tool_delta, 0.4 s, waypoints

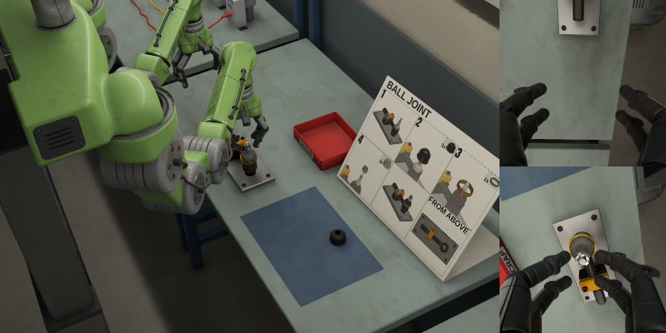R -103 1145 1372, 0 100 0, -99 0 -17, 29, tips 18 -22 146, 18 23 147, -18 23 147, -18 -23 146. L -226 1080 1590, 0 100 -1, -90 0 -43, 90, tips 18 53 146, 18 -53 146, -18 -53 146, -18 53 146. Base. Camera 1260, -5 67 74, 100 8 0

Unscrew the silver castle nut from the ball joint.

R504488500500500582501t500500500i500500500m500500500r500500500 L500500500500500500501i500500500m500500500r500500500 B500500500
